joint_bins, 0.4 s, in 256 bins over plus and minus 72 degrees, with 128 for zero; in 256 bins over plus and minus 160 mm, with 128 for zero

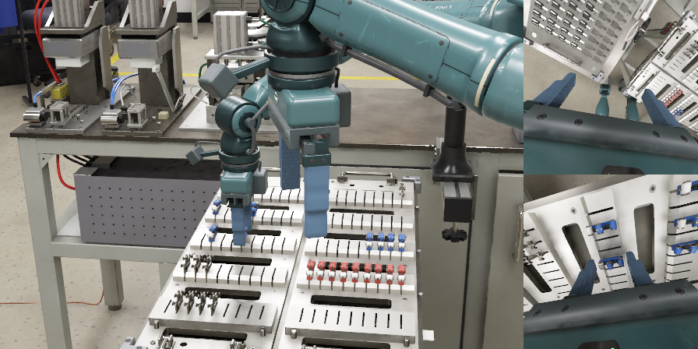R joints 87 49 -115 73 -83 64 42, 524 -363 832, 0 0 -100, -32 -95 0, 50. L joints 100 31 -81 77 -85 106 -133, 530 174 1118, 0 0 -100, 0 -100 0, 110. Torso joints 414. Base. Camera 681 889 1432, -14 -92 -37, -99 16 -2

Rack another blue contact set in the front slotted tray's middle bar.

128 128 128 128 128 128 128 26 128 128 128 128 128 128 128 255 128 128 128 128
